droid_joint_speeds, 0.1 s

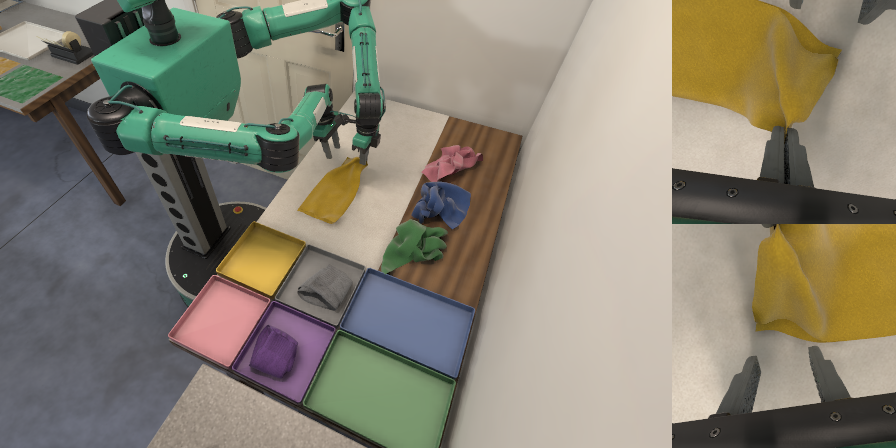R joints 88 -14 -105 89 -106 80 -70, 438 218 73, 24 -1 -97, -6 -100 0, 50. L joints 102 40 -118 105 95 -66 -120, 563 196 95, -1 -4 -100, 3 100 -4, 2. Torso joints 611. Base. Camera 894 -740 1013, -26 56 -79, 91 42 0

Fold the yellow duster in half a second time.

[0.00, 0.00, 0.00, 0.01, 0.00, 0.00, 0.01, 0.55, 0.00, 0.00, 0.01, 0.00, 0.00, -0.01, 0.00, 0.96, 0.000, 0.000, 0.000, 0.00]
